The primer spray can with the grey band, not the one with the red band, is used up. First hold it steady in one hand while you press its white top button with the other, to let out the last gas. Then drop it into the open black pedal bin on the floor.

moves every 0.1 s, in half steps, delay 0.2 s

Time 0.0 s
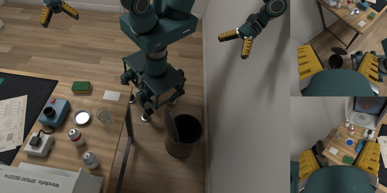C555 R414608415535554424409501459087e461527460 L583624394432562461453504588087e600544480

hold
R502504494
R504510484500502500500
R511520464500504500500
R519530447498508499500
R522540432497510500500
R525548417497512500500
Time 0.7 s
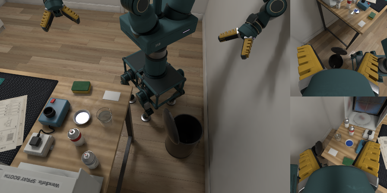C555 R416611410533554423408501461087e461528459 L583624394432562461453504588087e600544480

R525552410497512500500
R524550409497512500500
R523548410497512500500
R525548410497514500500
R528552409497514500500
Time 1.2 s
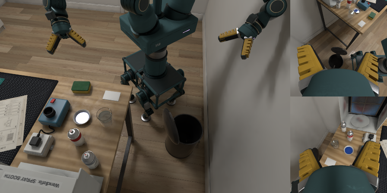C555 R422623388526552419405500470087e456530453 L583624394432562461453504588087e600544480

R529556408497514500481
R528558409497512500500
R525558410497512500500
R523558410497514500500
R524560409497514500500
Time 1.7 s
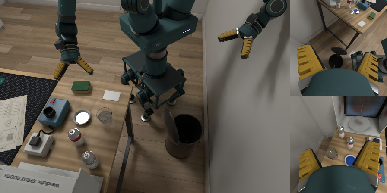C555 R429636367518551416402500479087e449538438 L583624394432562461453504588087e600544480

R524562409497514500500
R523560410497512500500e491558430
R520560414497512500500
R517564414497512500500
R516564420497512500500
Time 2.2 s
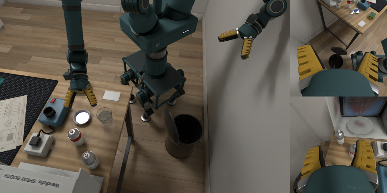C555 R436653342508549413400500491069e446551419 L583624394432562461453504588087e600544480

R512560432497510500500
R506548450
R502534470499504502500
R500520483
R499508494
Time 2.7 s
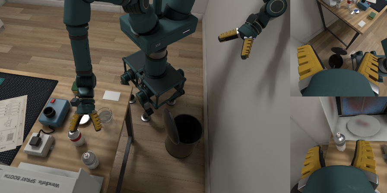C555 R439667325502547412400500498069e447567403 L583624394432562461453504588087e600545480

hold
hold
R498502499500500500493
R500508493
R501518488
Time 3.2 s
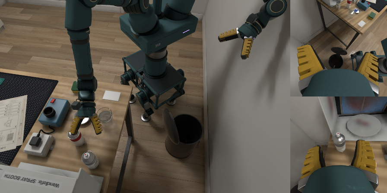C555 R439669324501547412400500499069e448570401 L583624394432562461453504588087e600545480

R502528477500500500504
R500538466
R504550454
R506560447
R506562447
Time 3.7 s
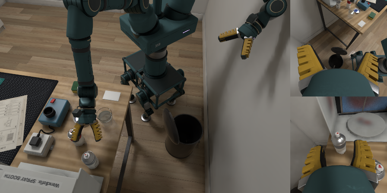C555 R439676318501547412400500499063e448576398 L583624394432562461453504588087e600545480

R505558452
R504548461
R502536470
R501524478
R501514486
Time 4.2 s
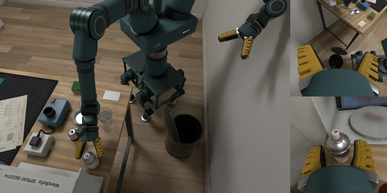C555 R440690306501547412400500499063e449593390 L583624394432562461453504588087e600545480

R500506493
hold
hold
R500500500500500500490
hold
hold
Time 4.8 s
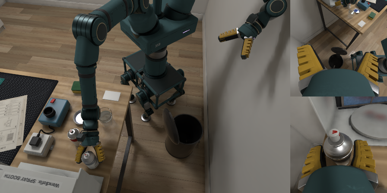C555 R440693303501547412400500499063e450598388 L583624394432562461453504588087e600545480

hold
R500500500500500500460
R500500500500500500460
R500500500500500500490
R500500500500500500490
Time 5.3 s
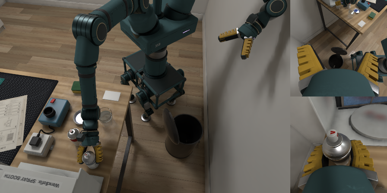C555 R440693303501547412400500499047e450598388 L583624394432562461453504588087e600545480

R500500500500500500490
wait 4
R500488503 L490502497500500500460
R503474507 L475504494501498498460
R511454513500496500500 L456508486501498498460
R522444521500492500500 L442510478501496498460
R539436531500486500500 L422512471503496500460
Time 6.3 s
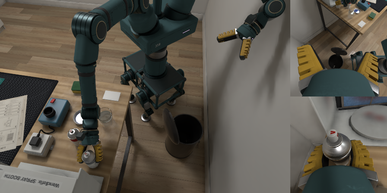C555 R441691304501547412400500499047e450595389 L580624393433563461453504588084e599544480

R556436542500480500500 L411512470504494498460
R566444555498474499500 L404514473504494498460
R573458563498468499500e491446530 L407516475502494497500
R579474569500464500500 L409518472502494497500
R581482573500464500500 L409520469502494497500
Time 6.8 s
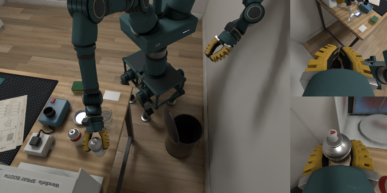C555 R451676313512547413401500486047e451578395 L561628387435565460449502586000e591545473

R581490573500464500500 L415520468504494498500
R582492574501462498500 L416518466502494497500
R580494574501462498500 L414518465502494497500
R578494573500464500500 L414520465502494497500
R584498575500464500500 L414522465504494498500
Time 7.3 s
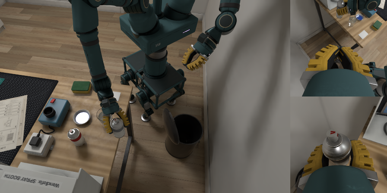C555 R470671330536547419409499459047e450569400 L540632379438567460446501584000e580547464

R589502579500464500500 L414522463503494500500
R579504572501468498500 L415524461501494498500
R564504556501472498500 L420526460501494498500
R548504539500478500500 L428526460501496498500
R531504525500486500500 L444526462
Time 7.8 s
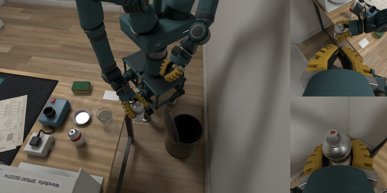C555 R493671351560547435427500432047e453566401 L516638369442570458441499581000e564554455

R516502512 L463520473500498500500
L477514484
L490506493
hold
hold
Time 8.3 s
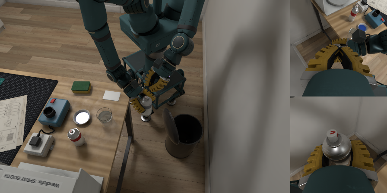C555 R500671357567547442435500424047e455566400 L503644361443571458440499580000e552562448

hold
hold
hold
L495502496
L490506493
L484514488
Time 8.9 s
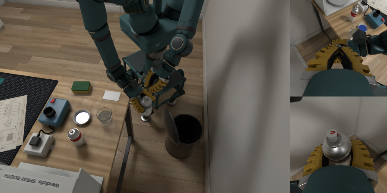C555 R500671357567547442435500424047e455566400 L502644361443570457439499579000e552562448

L481522486
L478528486
L482530487
L489530492
L497526498
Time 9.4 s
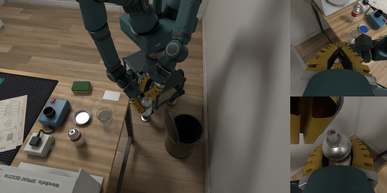C555 R500671357567547442435500424047e455566400 L497649357443571458439499580000e549567445

L499520502
L499518502
L499518502
R500496500 L500516500
hold
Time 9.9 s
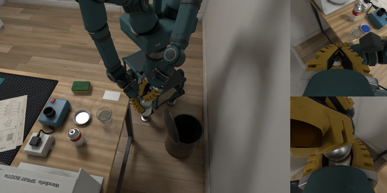C555 R500672357567547443435500424047e454567400 L496654357443570457439499580000e549571443

L499512502501500498500
hold
hold
hold
hold
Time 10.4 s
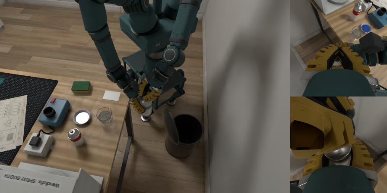C555 R500672357567547443435500424047e454567399 L496654356444570457439500580000e548571443

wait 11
L504502505
L509488509
R497496500500500500500 L519464518
R499498502 L530446527
R510500507500496503500 L547430534
R523500512501494506500 L564432544e542430548
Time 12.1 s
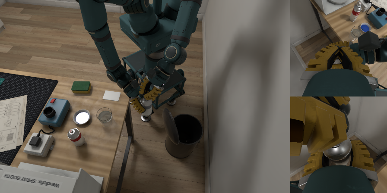C555 R500671357567547442435500424047e455566400 L498651358444571457439500580000e550568445

R545504520503490510500 L576440555499500502500e556432552
R562508530503486512500 L580448560499500502540
R582512537504482515500 L582458564500500503540
R592518539504480515500 L580466567500502503540
R597526543504478518500e555510478 L581474568499502502540
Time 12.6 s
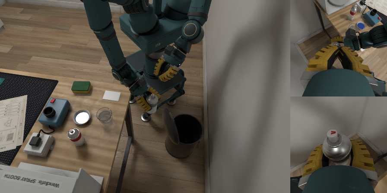C555 R508672361568551448440497420047e459565399 L514635370443570456439500579000e562551457

R590534543504478518500 L584478565500500500540
R588544541504478518500 L588480566500500500540
R585554539503478517500 L593480569500502503530
R580562536504478518500 L590480570
R575568532504478518500 L587480570
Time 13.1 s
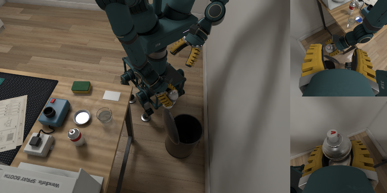C555 R532680371568563463458492410047e474568393 L535628387443569456439500579074e579540473

R567574531504478518500 L585484571500500500500
R559580530503478517500 L589488571499500502500
R558584529503478517500 L584490565
R556586525503478520500e576566490 L572492557
R552592520503478520500e575572495 L551494539
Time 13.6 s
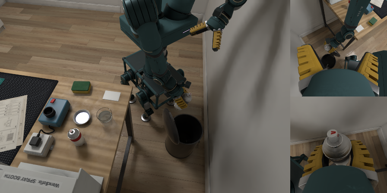C555 R551698380564574478478490403047e496581386 L558623405441567455439500579087e590534491

R546594518504478518500e570578499 L534498522
R542596520503478517500e565582502 L516500509
R538596520503478517500
R533598516503478517500
R526598509504478518500 L500500500
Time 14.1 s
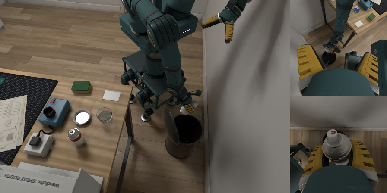C555 R564722386554584492499492400047e515600385 L570622414441567455439499580087e594533500

R523602509503478520500
R519606511503480517500
R514606508502482514500 L500500500499500502500
R509612501502484511500
R508608496501490508500e469632529
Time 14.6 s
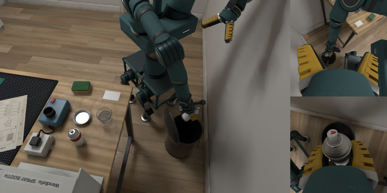C555 R571749389540591505520496402047e521625387 L570622414441567456439499580087e594533500

R508606499501494506500
R510592500
R506578502
R503560502
R500536503
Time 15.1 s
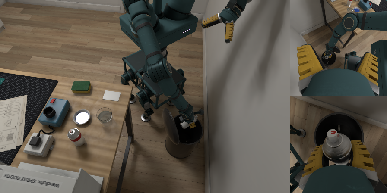C555 R574777389533594510529500404047e514659396 L570622415440567455439499580087e594533500

R500518503
R500506500
hold
hold
R500500500500500500540
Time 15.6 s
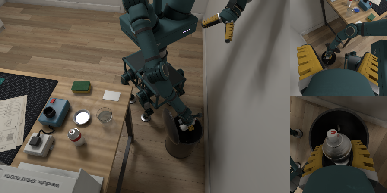C555 R574786390533594509529499404047e513670403 L570622414440567455439499580087e594533500

hold
hold
hold
hold
hold
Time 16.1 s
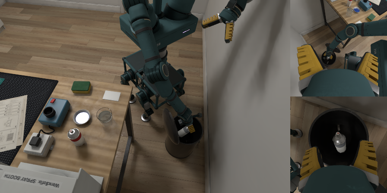C555 R574786390533594509529499404086e513670403 L570622415440567455439499580087e594533500

R502498501
R502488501
R499472502
R495450504
R493432510
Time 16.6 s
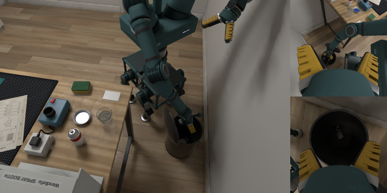C555 R574784390533594509529499404087e513669403 L570622414440567455439499580087e594533499

R493416510501498496500
R493406510503498492500
R489404512504500491500 L500500500
R484402516505500489500
R480402520506500485500
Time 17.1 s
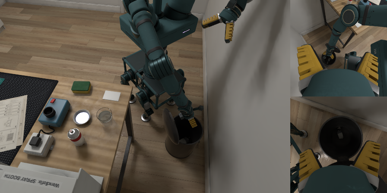C555 R572765392537593510529499404087e516647390 L570622414440567455439499580087e594533499

R479406522506500485500e458418472
R478416524506500485500e461430479
R482432524505498486500e466446485
R489450519504498491500e468466489
R493466513502500494500e471476492
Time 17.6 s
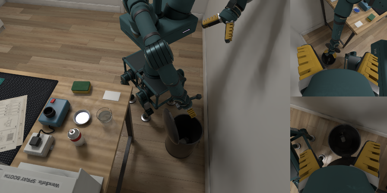C555 R567741397548587513528499404087e511622383 L570622414440567455439499580087e594533499

R496482505e484488496
Re490496497
R500500500
hold
R500500500
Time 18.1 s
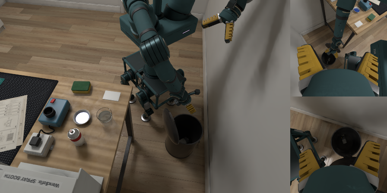C555 R565735399551585514528499404087e507616382 L570622415440567455440499580087e594534500

hold
hold
hold
hold
hold
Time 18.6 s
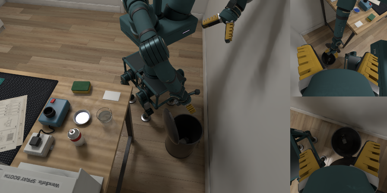C555 R565735399551585514528499404087e506617381 L570622414440567455439499580087e594534500

hold
hold
hold
hold
hold
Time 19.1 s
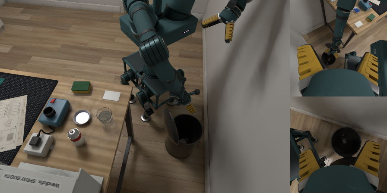C555 R565735399551585514528499404087e506617381 L570622415440567455439499580087e594534500

done
